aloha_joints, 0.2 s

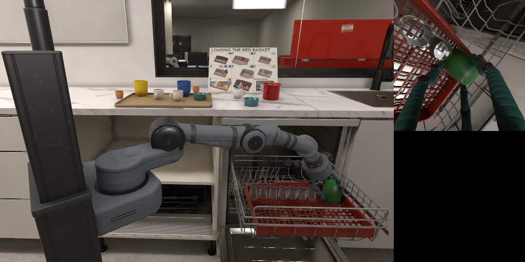R joints -2 25 90 21 0 37 4, 872 -236 379, 60 -15 -79, 58 76 30, 76. Torso joints 526. Base. Camera -113 -624 958, 55 77 -33, 81 -58 0
[-0.042, 0.436, 1.568, 0.366, 0.004, 0.645, 0.078, 0.60, 0.526, 0.000, 0.000, 0.000]

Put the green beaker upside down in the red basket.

[-0.042, 0.435, 1.567, 0.366, 0.004, 0.646, 0.078, 0.52, 0.526, 0.000, 0.000, 0.000]
